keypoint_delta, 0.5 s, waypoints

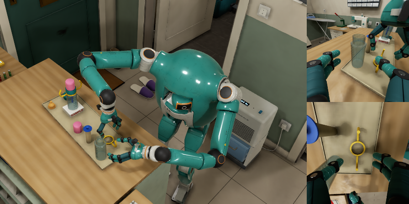R -130 1409 1186, 1 100 0, 69 0 73, 69, tips 0 -43 144, 12 43 145, -12 43 145. L -91 1386 1064, -92 26 31, 32 0 95, 85, tips 0 52 146, 12 -50 147, -12 -50 147. Base. Camera 1500, 4 71 70, 100 -6 0

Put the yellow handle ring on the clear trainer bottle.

R493534502504500504497500497t500501499i500498499m500498499 L475520511498499495501499503t500498500i500500500m500500500
